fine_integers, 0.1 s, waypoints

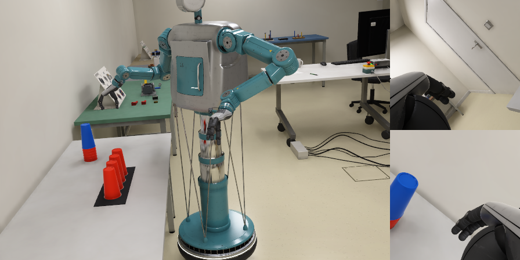R 285 -536 267, -1 0 -100, 66 -75 0, 72, tips 15 3 125, 22 90 125, 4 90 125. L 400 435 293, 45 21 -87, -78 -37 -50, 96, tips 15 12 123, 21 -106 124, 4 -106 125. Base. Camera 1474 1516 826, -64 -71 -30, -72 69 -7
28499,-53572,26709,29360,11168,-115,7220,1522,304,12456,2153,9001,12532,409,9046,12526,40046,43456,29291,-22538,14361,-3849,9600,1515,1197,12310,2121,-10565,12424,409,-10618,12530,0,0,0

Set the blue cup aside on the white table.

36820,-52808,27617,27891,14414,42,7212,1528,384,12454,2150,9020,12531,412,9064,12527,40064,43550,29305,-22552,14451,-3799,9600,1515,1194,12311,2121,-10562,12426,409,-10615,12531,-23,42,3
